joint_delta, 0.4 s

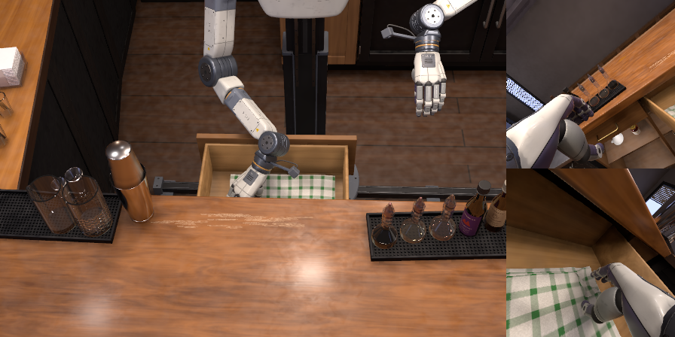R joints 22 9 -42 74 -26 -78 86, 577 -156 869, 12 -10 -99, 74 -66 16, 57, tips 16 33 124, 21 104 125, 4 107 126, -12 107 122, -28 104 102. L joints 60 90 -72 142 26 -56 75, 463 311 1203, 34 1 -94, -94 -1 -34, 52, tips 15 -13 124, 21 -81 125, 4 -81 126, -13 -81 122, -28 -82 109. Torso joints 900. Base. Camera 1639 40 2453, -61 -10 -79, -7 100 -7

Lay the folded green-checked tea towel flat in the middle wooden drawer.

R516488511473525509485501t500500500i500502499m500500500r500501500l500500500 L500500500500500500500499t500501500i500500500r500501500l500500500 B500500500
